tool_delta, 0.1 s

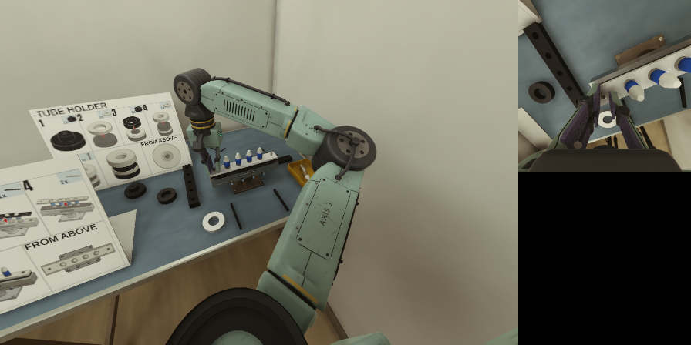R -151 374 433, 0 100 0, 100 0 -2, 15. Base. Head -16 43. Camera 494, 0 68 73, 100 0 0

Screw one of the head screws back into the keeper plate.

R501500501500500440500
